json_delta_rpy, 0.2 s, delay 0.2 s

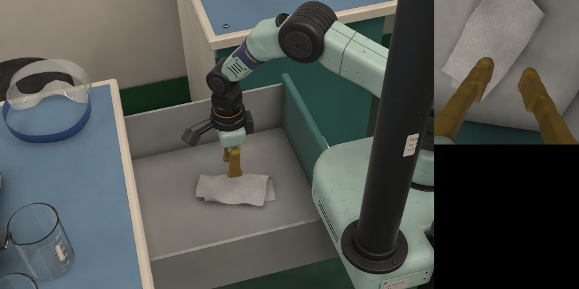R 310 256 58, 0 0 -100, 100 -3 0, 30. Camera -449 408 889, 70 -11 -71, -23 -97 -7

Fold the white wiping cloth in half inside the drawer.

{"arm": {"position": {"x": -1.1, "y": 0.1, "z": -0.3}, "rotation": {"roll": 0.0, "pitch": 0.0, "yaw": 7.1}}}
